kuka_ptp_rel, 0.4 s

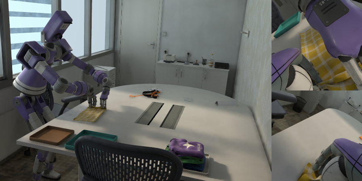R joints 79 10 -91 83 73 -43 -29, 377 159 16, 0 4 -100, -11 99 4, 26, tips 16 28 124, 21 68 126, 4 68 125, -13 69 121. L joints 65 46 -59 84 91 -57 -61, 481 170 25, 0 1 -100, -17 98 1, 0, tips 16 -41 122, 21 -56 125, 4 -56 124, -12 -53 122. Torso joints 437. Base. Camera 1363 -1917 782, -26 93 -26, 96 29 6

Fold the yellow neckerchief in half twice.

R: PTP_REL {A1 -0.09, A2 0.54, A3 -0.02, A4 0.48, A5 -0.08, A6 0.08, A7 -0.05}
R: GRIP(21.1)
R: SET_thumb({thumb_x 0.0, thumb_y 6.9, thumb_z -1.1})
R: SET_index({index_x 0.0, index_y -3.6, index_z -1.1})
R: SET_middle({middle_x 0.0, middle_y -1.5, middle_z 0.0})
R: SET_ring({ring_x 0.0, ring_y -7.2, ring_z 0.0})
L: PTP_REL {A1 0.01, A2 0.02, A3 0.00, A4 0.08, A5 -0.04, A6 0.00, A7 0.07}
